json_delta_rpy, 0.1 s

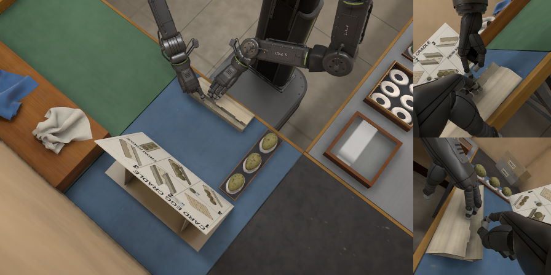R 426 -52 40, 0 0 -100, 35 94 0, 0, tips 27 65 80, 24 92 102, 5 34 54, -8 32 49, -18 31 46. L 354 14 23, 21 -3 -98, -97 15 -21, 81, tips 12 7 104, 18 -86 105, 4 -86 105, -11 -86 102, -23 -85 87. Base. Camera 890 391 1419, -24 -20 -95, -64 77 1

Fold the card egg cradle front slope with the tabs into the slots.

{"right": {"position": {"x": -0.5, "y": -0.5, "z": -1.9}}, "left": {"grip": 0.99}}
